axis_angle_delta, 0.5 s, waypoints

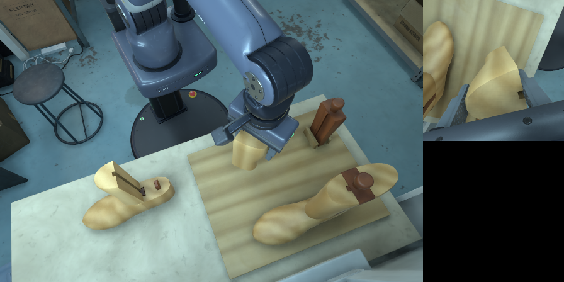R 550 46 216, -5 -2 -100, -92 -39 5, 66. Base. Camera 726 -116 708, -41 16 -90, 48 87 -7

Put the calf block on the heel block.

position: -4.0 -10.6 1.3; rotation: 0.01 -0.01 1.00 33.4; gripper: 5.6
base: 0.0 0.0 0.0
